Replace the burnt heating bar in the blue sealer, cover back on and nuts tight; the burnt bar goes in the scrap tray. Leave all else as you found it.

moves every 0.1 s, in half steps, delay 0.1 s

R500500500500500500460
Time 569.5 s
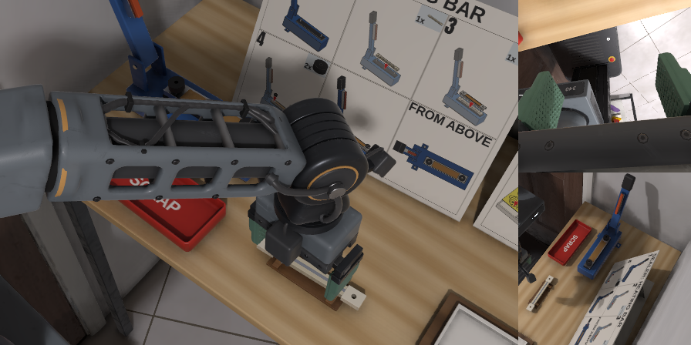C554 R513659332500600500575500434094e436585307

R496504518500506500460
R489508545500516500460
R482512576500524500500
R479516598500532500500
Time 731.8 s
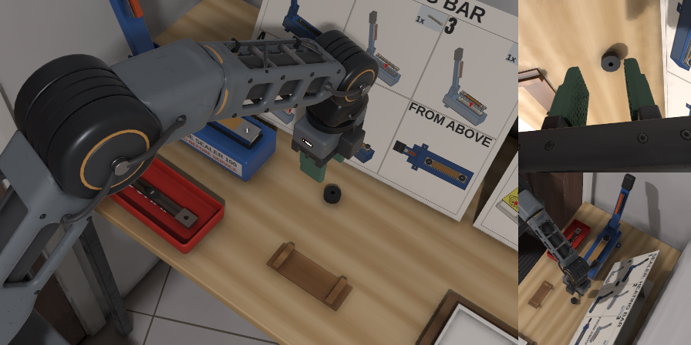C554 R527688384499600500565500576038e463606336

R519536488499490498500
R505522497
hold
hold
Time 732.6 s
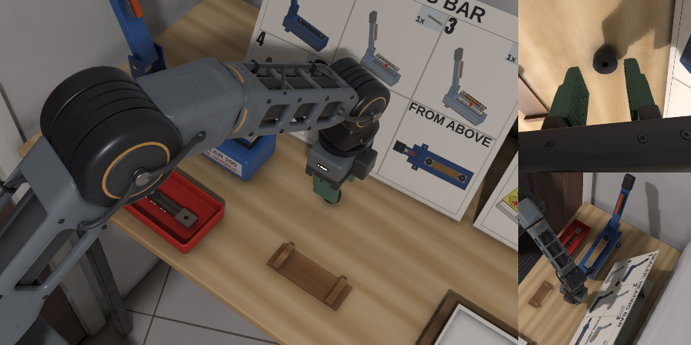C554 R530696382500600500560500580038e468610337

R502530500
R500526500
R500522500
hold
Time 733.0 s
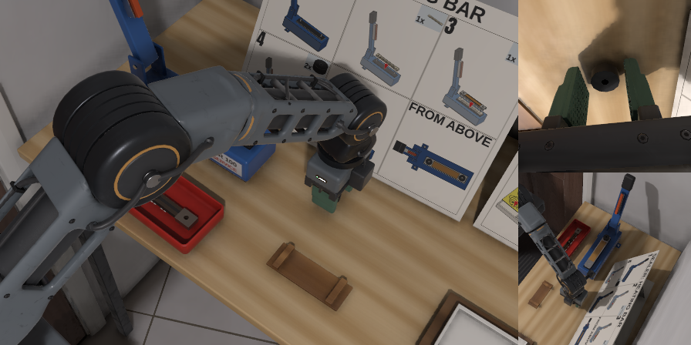C554 R530703382500600500560500580038e469613338

hold
R500500500
R500500500500500500479
hold
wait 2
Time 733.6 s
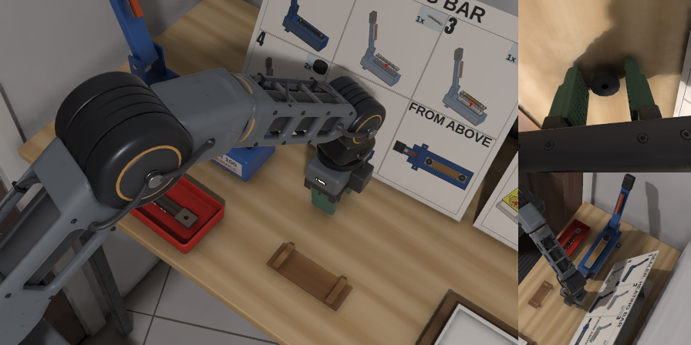C554 R530704382500600500560500580038e470613338

hold
hold
hold
hold
R500482500
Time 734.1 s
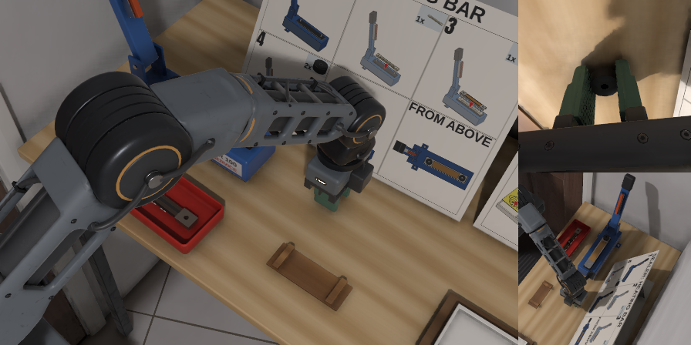C554 R530704382500600500560500580024e470613338

R498464501500496500500
R483450510500484500500
R464446520500468500500
R446442530500450500500
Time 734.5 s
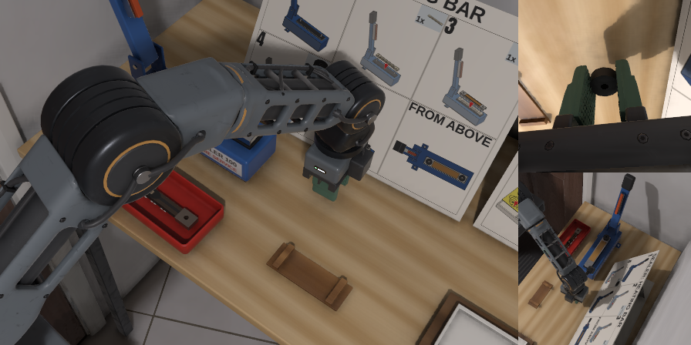C554 R528696383500600500553500585024e467610337

R432444533500438500500
R427448538500434500500
R425452540500434502500
R424458542500434502500
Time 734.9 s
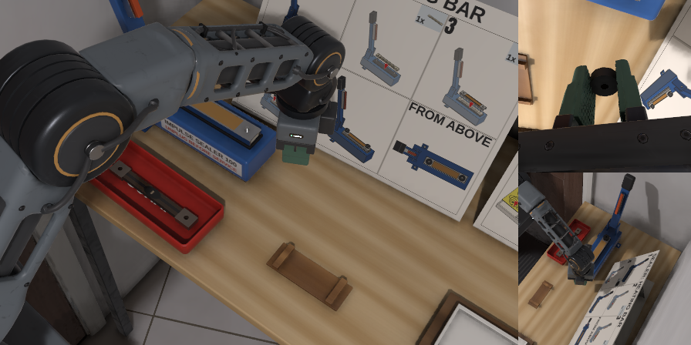C554 R514684391501600500512500599024e458603337

R427466540500438500500
R437482532500452500500
R451496525500468502500
R474508514
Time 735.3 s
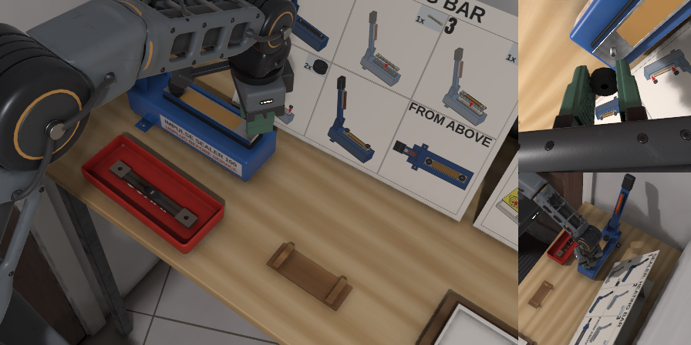C554 R500679398500600500472500596024e449598337

R492514506500496500500
R500514500
R500510500
hold
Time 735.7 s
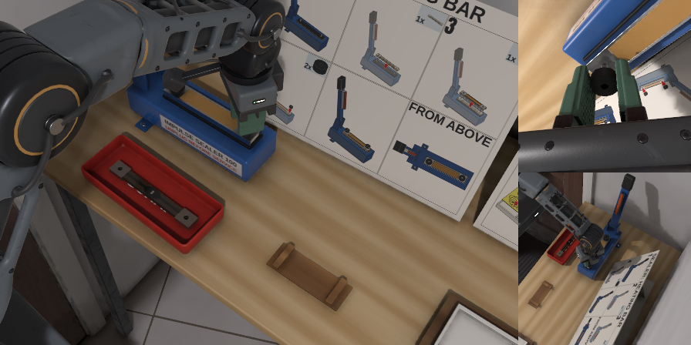C554 R497681400500600500468500595024e449598338

hold
hold
R500502498
R500504498
R500508500
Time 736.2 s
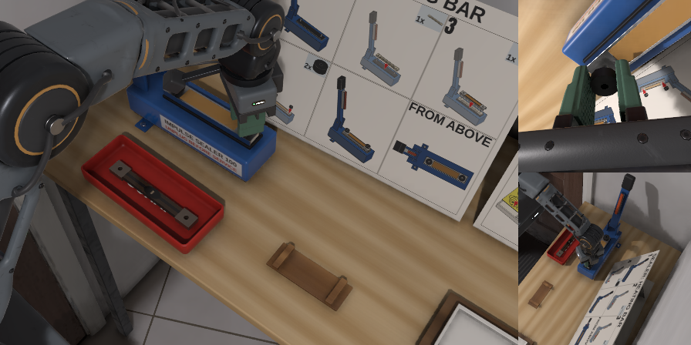C554 R497682400500600500468500595024e449599339

R500510500
R500510500
R502508500
hold
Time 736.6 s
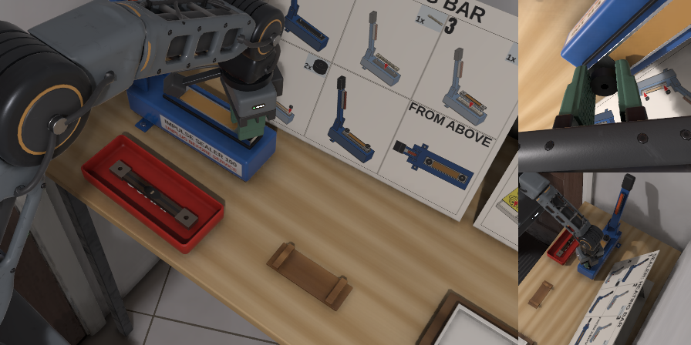C554 R497684400500600500468500595024e449599339

hold
R500504500500542500504
R500504500502586500500
R500504500502604500500
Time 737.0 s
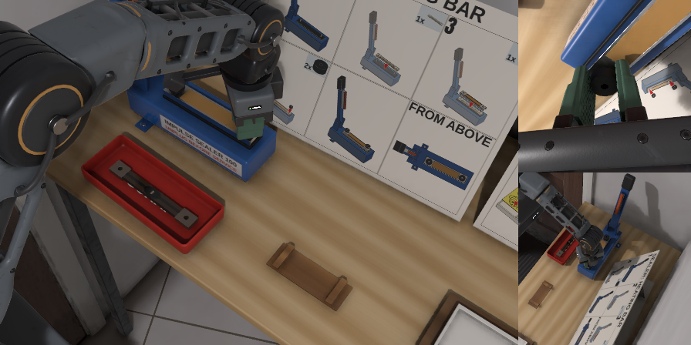C554 R497684400500600500487500599024e449599339

R500504500500606500500
R500504500500606502500
R500504500501606502500
R500504500502608500500
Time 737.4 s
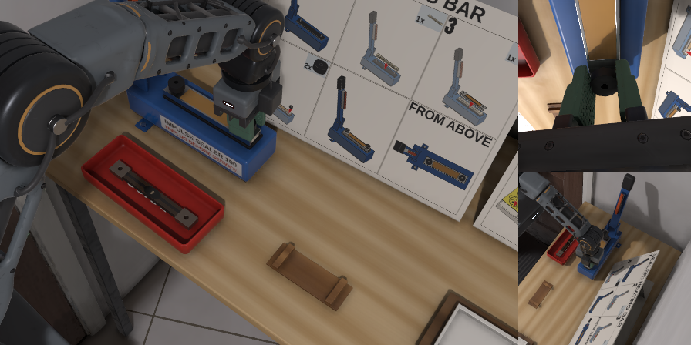C554 R497684400500600500559500581024e449599339

R500504498500608500500
R500504498500606502500
R500504498500606502500
R500504500500608500500
